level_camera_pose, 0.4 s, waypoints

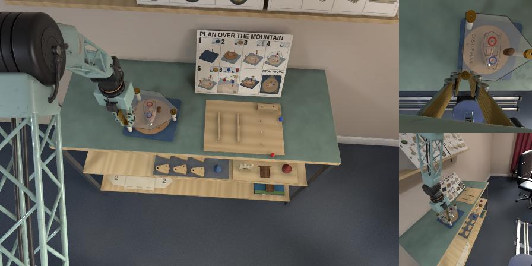R -301 1104 625, 0 100 0, 98 0 -19, 25. Base. Camera 2021, 1 89 46, 100 -1 0
R425776406500600500598500481025 B500500500

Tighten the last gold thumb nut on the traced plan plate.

R425776406501600500566500425018
